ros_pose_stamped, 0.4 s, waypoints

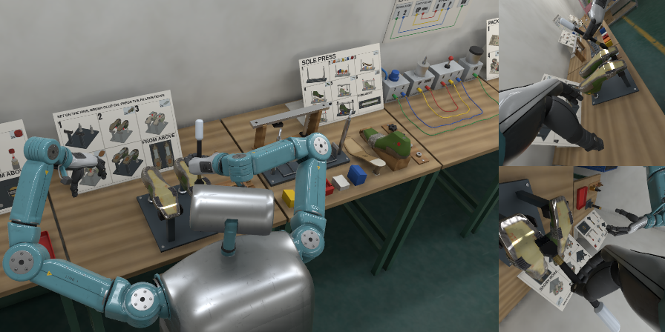R 485 -77 303, 85 -29 -45, 25 96 -14, 8, tips 16 34 124, 18 58 125, 4 56 126. L 515 259 292, 0 0 -100, -42 91 0, 85, tips 15 3 125, 21 -97 125, 4 -97 125. Base. Camera -572 400 1433, 60 -38 -70, -45 -89 9
right_pose: {position: {x: 0.4852, y: -0.0770, z: 0.3033}, orientation: {x: 0.073, y: 0.848, z: -0.125, w: 0.509}}
right_gripper: {position: 0.0079}
right_thumb: {thumb_x: 0.0159, thumb_y: 0.0342, thumb_z: 0.1240}
right_index: {index_x: 0.0178, index_y: 0.0581, index_z: 0.1249}
right_middle: {middle_x: 0.0041, middle_y: 0.0562, middle_z: 0.1257}
left_pose: {position: {x: 0.5146, y: 0.2595, z: 0.2924}, orientation: {x: 0.214, y: -0.977, z: -0.001, w: 0.001}}
left_gripper: {position: 0.0852}
left_thumb: {thumb_x: 0.0154, thumb_y: 0.0031, thumb_z: 0.1246}
left_index: {index_x: 0.0208, index_y: -0.0969, index_z: 0.1254}
left_middle: {middle_x: 0.0036, middle_y: -0.0975, middle_z: 0.1252}
base: {forward: 0.0000, left: 0.0000, turn_left: 0.000}

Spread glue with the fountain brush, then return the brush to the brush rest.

right_pose: {position: {x: 0.4848, y: -0.0777, z: 0.3014}, orientation: {x: 0.063, y: 0.850, z: -0.124, w: 0.509}}
right_gripper: {position: 0.0000}
right_thumb: {thumb_x: 0.0139, thumb_y: 0.0612, thumb_z: 0.1130}
right_index: {index_x: 0.0203, index_y: 0.0404, index_z: 0.1180}
right_middle: {middle_x: 0.0047, middle_y: 0.0468, middle_z: 0.1212}
left_thumb: {thumb_x: 0.0153, thumb_y: 0.0031, thumb_z: 0.1245}
left_index: {index_x: 0.0207, index_y: -0.0967, index_z: 0.1254}
left_middle: {middle_x: 0.0036, middle_y: -0.0976, middle_z: 0.1250}
base: {forward: -0.0001, left: 0.0000, turn_left: 0.000}
